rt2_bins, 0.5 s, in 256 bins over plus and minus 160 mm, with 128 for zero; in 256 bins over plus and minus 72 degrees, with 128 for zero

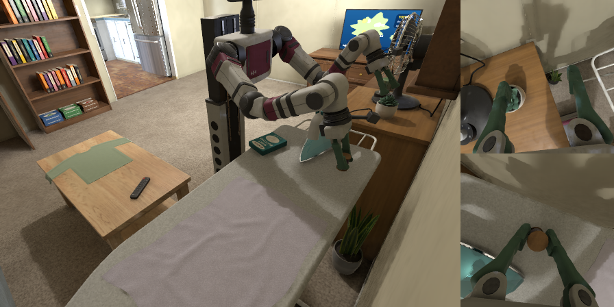R 623 -305 939, 34 3 -94, 9 -100 0, 25. L 605 195 990, 61 -11 -78, -11 -99 5, 100. Camera 764 -923 1367, -56 60 -57, 76 65 -6

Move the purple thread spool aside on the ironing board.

0 132 136 108 128 128 129 216 128 127 128 128 128 128 0
